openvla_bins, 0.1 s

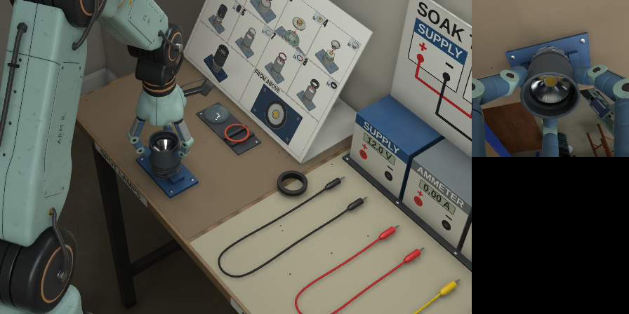R -137 -24 1504, -1 68 73, -12 73 -68, 54, tips 0 -35 146, 30 18 146, -31 17 146. Base. Camera 1169, 0 -68 -73

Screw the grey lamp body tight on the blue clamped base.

128 128 128 128 125 125 94 128 125 128 132 130 129 124 130 129 128 128 128
